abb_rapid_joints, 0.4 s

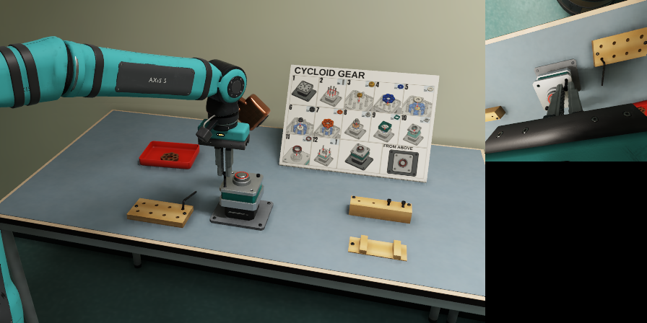R joints 38 -1 109 0 72 -32, 512 -355 142, 0 0 -100, 11 99 0, 9. Camera -499 -557 749, 86 14 -49, 15 -99 -1
MoveAbsJ [38.2,-0.9,108.7,0.1,72.1,-32.1], vmax, fine, tool0;
g_MoveTo 9.0;

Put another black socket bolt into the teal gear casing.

MoveAbsJ [38.2,-0.6,109.2,0.2,71.4,-32.1], vmax, fine, tool0;
g_MoveTo 0.0;
